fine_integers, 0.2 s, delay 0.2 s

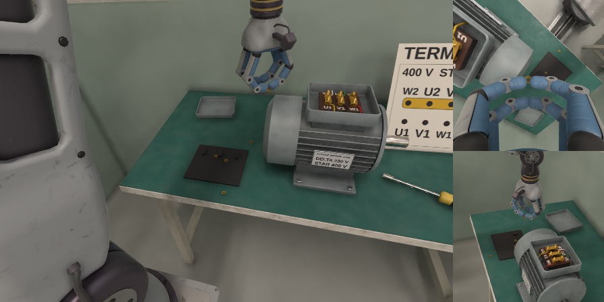R 776 -150 264, 0 0 -100, -64 77 0, 4, tips 18 -10 130, 18 10 131, -18 6 130, -18 -7 130. Base. Camera 275 -214 535, 70 23 -68, 25 -96 -7
77635,-15035,26386,-10603,29540,-49,433,1833,-985,13048,1842,1048,13080,-1842,552,12987,-1842,-651,12978,0,0,0

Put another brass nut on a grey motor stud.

78977,-17819,27258,-10247,29671,-34,0,1834,-711,12812,1842,519,12821,-1842,96,12763,-1842,-239,12766,6,0,0
